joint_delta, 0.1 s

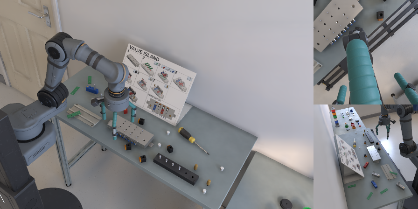R joints 7 71 10 99 -25 85 -103, 280 -327 1055, 0 0 -100, 0 -100 0, 128. Torso joints 736. Base. Camera -436 -911 2087, 63 35 -69, 55 -83 7

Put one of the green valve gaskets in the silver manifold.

R493503496508502495506500 B500500500
